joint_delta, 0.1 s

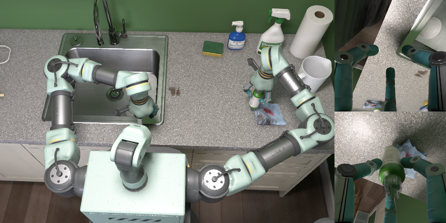R joints 94 66 -87 96 -128 120 -100, 471 -428 1042, 0 0 -100, 0 -100 0, 36, tips 0 -24 146, 25 14 146, -22 13 146. L joints 95 16 -80 125 -120 119 127, 334 19 1070, 0 0 -100, 54 84 0, 46, tips 0 31 147, 27 -15 146, -27 -15 146. Torso joints 407. Camera -235 -117 2169, 48 4 -88, 4 -100 -2

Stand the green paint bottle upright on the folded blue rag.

R517545477433494496390485t500511496i487492494m513492494 L500500500500500500500499t500500501i500500500m500499500
